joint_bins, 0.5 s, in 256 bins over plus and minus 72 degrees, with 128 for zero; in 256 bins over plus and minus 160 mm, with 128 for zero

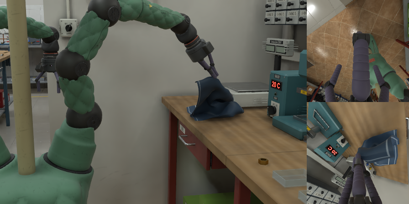R joints 56 -34 37 83 -36 48 134, 198 -687 1075, 3 -60 -80, -3 80 -60, 2. L joints -33 27 11 82 -17 73 40, 493 -49 974, 0 0 -100, 0 -100 0, 102. Torso joints 61. Camera -1183 -184 1269, 96 -18 -21, -18 -98 1

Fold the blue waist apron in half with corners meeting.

166 122 128 142 168 110 80 0 128 128 128 128 128 128 128 255 128
